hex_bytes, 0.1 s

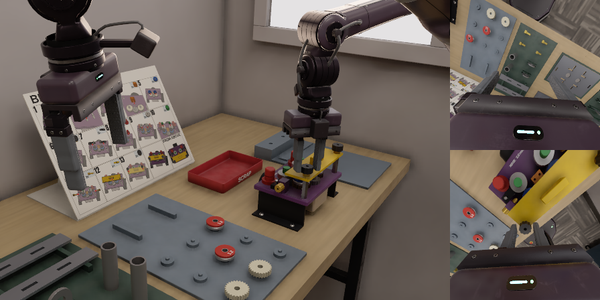R 191 400 909, 0 100 0, 96 0 27, 34. L -154 237 549, 11 99 9, -22 11 -97, 110. Base. Camera 541, 1 38 93, 100 -3 0

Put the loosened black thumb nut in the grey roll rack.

7FF7FC8047FF7FF7B9D08800800800800800800000800800800
